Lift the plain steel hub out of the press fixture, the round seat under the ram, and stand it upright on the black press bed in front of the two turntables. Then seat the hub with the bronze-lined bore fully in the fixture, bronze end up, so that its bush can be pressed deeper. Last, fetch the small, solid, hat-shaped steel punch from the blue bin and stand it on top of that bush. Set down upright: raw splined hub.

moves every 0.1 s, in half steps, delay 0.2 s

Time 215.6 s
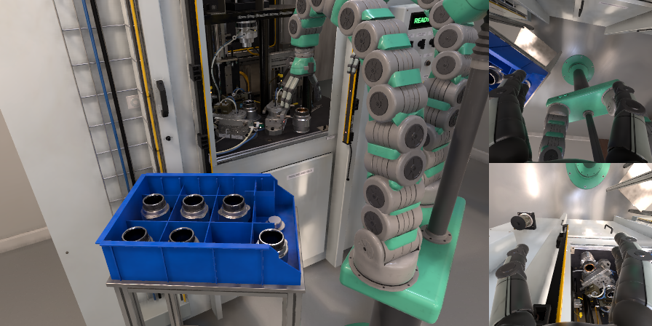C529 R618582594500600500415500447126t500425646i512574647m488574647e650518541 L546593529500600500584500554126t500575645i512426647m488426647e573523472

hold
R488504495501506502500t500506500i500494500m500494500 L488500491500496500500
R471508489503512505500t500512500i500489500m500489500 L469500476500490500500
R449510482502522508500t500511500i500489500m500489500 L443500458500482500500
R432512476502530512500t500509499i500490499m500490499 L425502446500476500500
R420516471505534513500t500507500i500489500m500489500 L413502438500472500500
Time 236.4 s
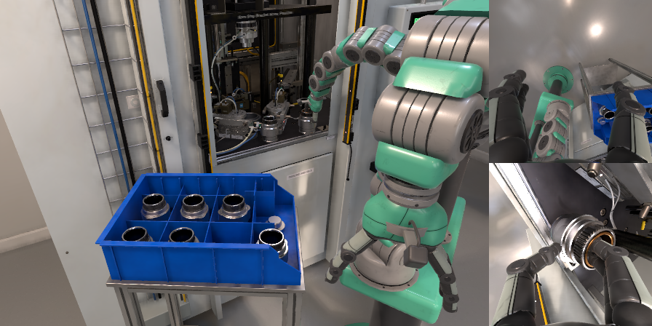C529 R572646626492587549488451586020t500478644i512516647m488516646e595552542 L548594331500600500404500528126t500575645i512426647m488426647e594532372

hold
R500500500
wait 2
R500494500
R500486500
R498480501
R497472499
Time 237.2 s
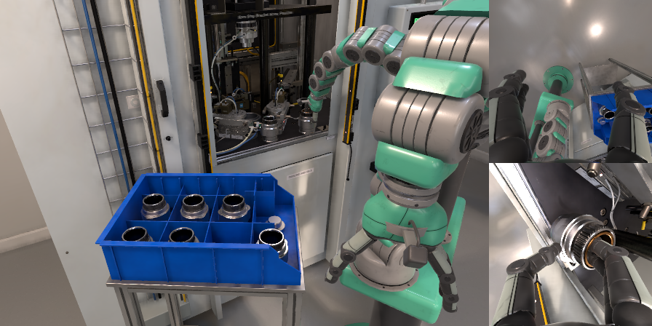C529 R572646626492587549488451586020t500478644i512516646m488516646e595552542 L548594331500600500404500528126t500575645i512426647m488426647e594532372

R497462499m500485493e504490477
R499450498e508486473
R500426496e511478471
R500412496e516472471
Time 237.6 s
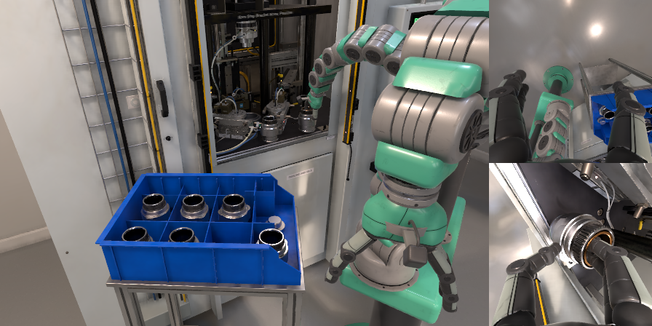C529 R572642626493587548487451586020t500478645i512514646m488516646e595550541 L548594331500600500404500528126t500575645i512426647m488426647e594532372

R501404497e519468472
R498400496e519468476
R487398489505496502500e515468473
R472406481505494502500e508474473
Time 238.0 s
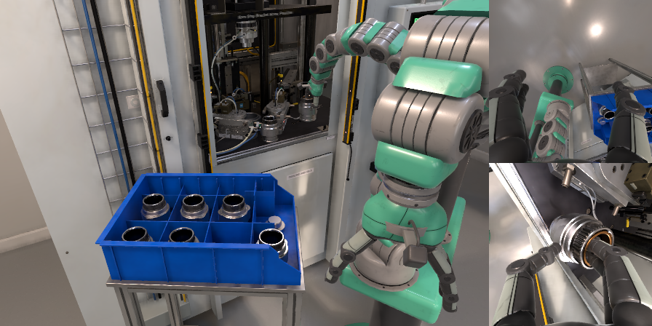C529 R571626626492588548487452587019t500478645i512514647m488515646e598545537 L548594331500600500404500528126t500575645i512426647m488426647e594532372

R441426475503492501500e489484481
R415446474503490501500e473496492
R395468480503486501500e461508503
R391482485503486501500e458514514
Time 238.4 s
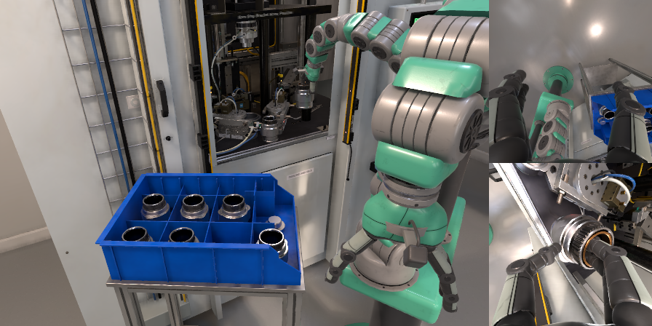C529 R563611622491588547483452586019t500478645i512514647m488515646e599540533 L548594331500600500404501528126t500575645i512426647m488426647e594532372

R390490494502488504500e456516529
R388490500502488504500e458518539
R393492522502488504500e458522560
R401490541e461526578
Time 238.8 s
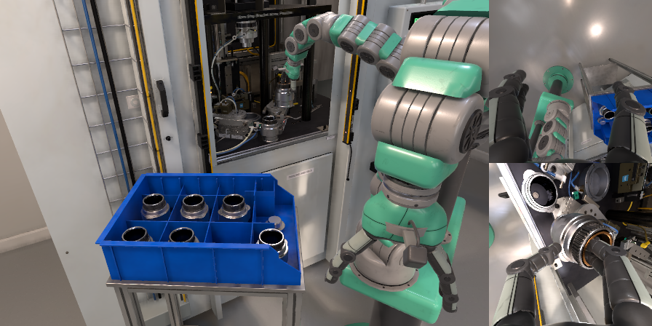C529 R541609620488589544476454586019t500478645i512514647m488515646e589543537 L548594331500600500404501528126t500575645i512426647m488426647e594532372

R421494555505496504500e468530588
R437492560e477532588
R449490560505498504500e481534586
R453490560e479532578
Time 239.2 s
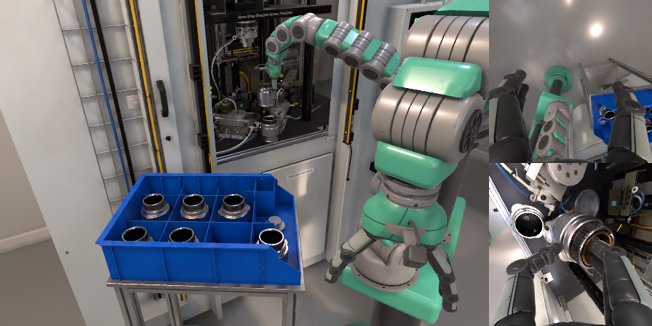C529 R522609628486589543472455585019t500478645i512513646m488515646e581549554 L548594331500600500404500528126t500575645i512426647m488426647e594532372

R457490558e474532569
R460492556e470536562
R463496552e469538551
R465502549e466540542
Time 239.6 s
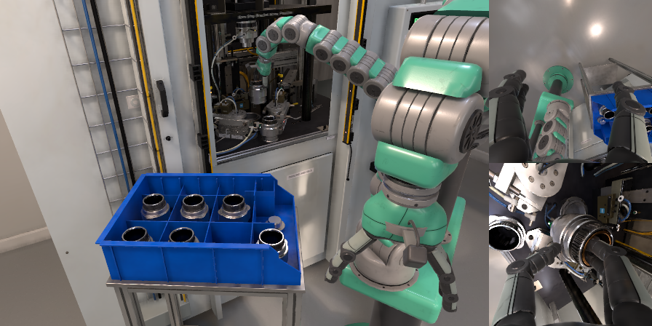C529 R513609640486589543472455585019t500478645i512513646m488515646e576557574 L548594331500600500404500528126t500575645i512426647m488426647e594532372

R466504546e462544535
R470518546e465546528
R476542540
R483556532
